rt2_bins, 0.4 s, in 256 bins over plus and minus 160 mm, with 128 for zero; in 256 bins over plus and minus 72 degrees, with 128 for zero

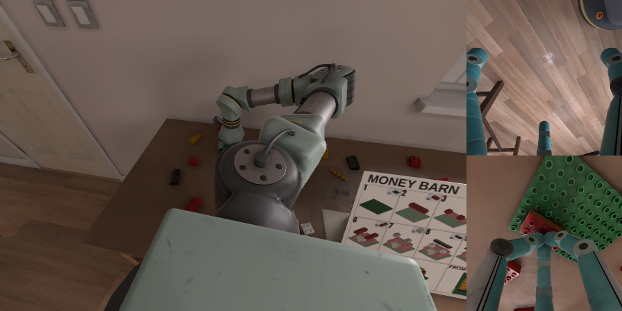R 157 -593 804, 0 0 -100, -91 -42 0, 0, tips 0 -8 146, 8 4 146, -7 3 146. L 50 608 1048, 0 0 -100, 0 -100 0, 142, tips 0 82 147, 71 -41 147, -71 -41 147. Base. Head -78 47. Camera 38 -76 1365, 14 -66 -73, -98 -21 0

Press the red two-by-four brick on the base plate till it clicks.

0 125 126 142 128 128 123 183 128 107 130 145 138 129 110 138 128 128 127 128 128 128 128 0 128 128 128 128 128 128 128 128 128 128 128 128 128 128
